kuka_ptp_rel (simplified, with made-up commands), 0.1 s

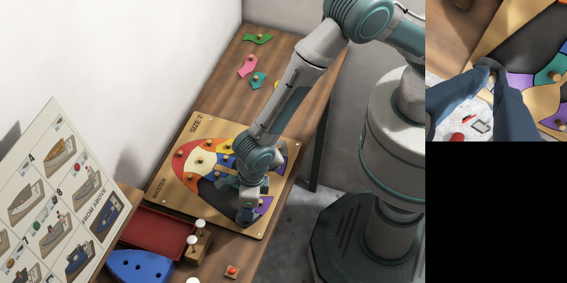R joints -53 42 105 -3 30 -142, 371 434 35, 5 2 -100, 30 -96 -1, 13. Torso joints 173. Camera 76 1197 1336, 28 -56 -78, -92 -39 -5

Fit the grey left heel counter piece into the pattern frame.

PTP_REL {A1 0.01, A2 -0.01, A3 0.43, A4 0.30, A5 -0.97, A6 -0.24}
GRIP(8.6)
